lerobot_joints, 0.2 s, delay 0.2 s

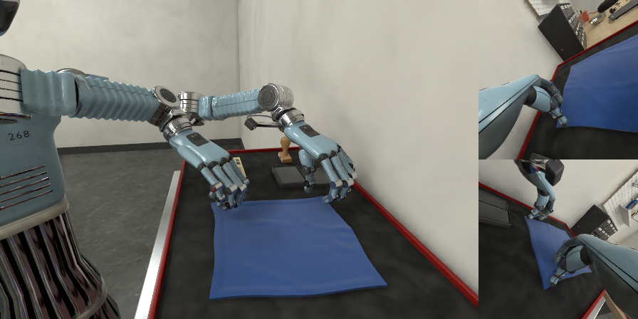R joints 112 -5 -88 70 -124 83 -75, 497 283 997, 2 0 -100, 100 0 2, 40, tips 16 60 127, 25 117 127, 6 117 127, -11 118 122, -27 121 106. L joints 43 67 -15 69 81 -56 -19, 653 428 997, 2 -1 -100, -97 25 -2, 41, tips 16 -60 127, 25 -117 127, 6 -118 127, -11 -118 122, -28 -121 106. Torso joints 391. Camera 867 -100 1305, -59 71 -39, 77 63 -2
{"right_j1.pos": 111.8, "right_j2.pos": -5.1, "right_j3.pos": -87.9, "right_j4.pos": 70.4, "right_j5.pos": -124.4, "right_j6.pos": 83.0, "right_j7.pos": -75.0, "right_grip.pos": 37, "right_thumb_x.pos": 16.3, "right_thumb_y.pos": 60.5, "right_thumb_z.pos": 127.4, "right_index_x.pos": 24.8, "right_index_y.pos": 117.3, "right_index_z.pos": 127.3, "right_middle_x.pos": 6.4, "right_middle_y.pos": 117.3, "right_middle_z.pos": 127.3, "right_ring_x.pos": -11.2, "right_ring_y.pos": 118.5, "right_ring_z.pos": 122.4, "right_little_x.pos": -27.4, "right_little_y.pos": 120.8, "right_little_z.pos": 106.3, "left_j1.pos": 42.6, "left_j2.pos": 66.6, "left_j3.pos": -15.5, "left_j4.pos": 68.9, "left_j5.pos": 81.4, "left_j6.pos": -56.2, "left_j7.pos": -18.6, "left_grip.pos": 38, "left_thumb_x.pos": 16.4, "left_thumb_y.pos": -60.3, "left_thumb_z.pos": 127.3, "left_index_x.pos": 24.8, "left_index_y.pos": -117.3, "left_index_z.pos": 127.3, "left_middle_x.pos": 6.4, "left_middle_y.pos": -117.6, "left_middle_z.pos": 127.2, "left_ring_x.pos": -11.2, "left_ring_y.pos": -118.5, "left_ring_z.pos": 122.4, "left_little_x.pos": -27.5, "left_little_y.pos": -121.2, "left_little_z.pos": 106.1, "t1.pos": 391.5}

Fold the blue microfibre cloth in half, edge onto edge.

{"right_j1.pos": 109.9, "right_j2.pos": -6.3, "right_j3.pos": -89.9, "right_j4.pos": 69.6, "right_j5.pos": -125.7, "right_j6.pos": 81.7, "right_j7.pos": -73.6, "right_grip.pos": 37, "right_thumb_x.pos": 16.3, "right_thumb_y.pos": 60.3, "right_thumb_z.pos": 127.3, "right_index_x.pos": 24.8, "right_index_y.pos": 117.5, "right_index_z.pos": 127.3, "right_middle_x.pos": 6.4, "right_middle_y.pos": 117.7, "right_middle_z.pos": 127.3, "right_ring_x.pos": -11.3, "right_ring_y.pos": 118.3, "right_ring_z.pos": 122.4, "right_little_x.pos": -27.3, "right_little_y.pos": 121.1, "right_little_z.pos": 106.2, "left_j1.pos": 41.0, "left_j2.pos": 65.1, "left_j3.pos": -15.5, "left_j4.pos": 68.3, "left_j5.pos": 81.0, "left_j6.pos": -54.2, "left_j7.pos": -19.8, "left_grip.pos": 38, "left_thumb_x.pos": 16.3, "left_thumb_y.pos": -60.5, "left_thumb_z.pos": 127.3, "left_index_x.pos": 24.8, "left_index_y.pos": -117.7, "left_index_z.pos": 127.4, "left_middle_x.pos": 6.4, "left_middle_y.pos": -117.9, "left_middle_z.pos": 127.3, "left_ring_x.pos": -11.2, "left_ring_y.pos": -118.3, "left_ring_z.pos": 122.3, "left_little_x.pos": -27.5, "left_little_y.pos": -121.0, "left_little_z.pos": 106.1, "t1.pos": 391.3}
